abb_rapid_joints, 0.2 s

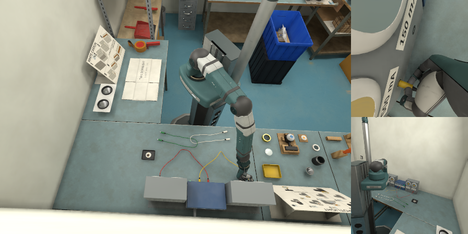R joints -89 85 72 -9 149, 63 664 39, -30 86 -41, 41 -28 -87, 0, tips 17 35 105, 18 57 108, 7 44 63. Torso joints 858. Base. Camera 563 559 1267, -25 -40 -88, -85 52 1
MoveAbsJ [-89.4,85.0,72.4,-8.7,149.2], vmax, fine, tool0;
g_MoveTo 0.4;
Set_thumb [17.4,35.2,105.3];
Set_index [18.4,56.9,108.0];
Set_middle [6.5,44.5,63.3];
Set_torso [858.5];
Set_base [0.0,0.0,0.0];

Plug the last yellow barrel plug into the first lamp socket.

MoveAbsJ [-89.1,85.8,70.2,-7.2,149.4], vmax, fine, tool0;
g_MoveTo 0.2;
Set_thumb [19.8,49.0,97.5];
Set_index [21.6,42.4,99.1];
Set_middle [6.5,44.6,63.2];
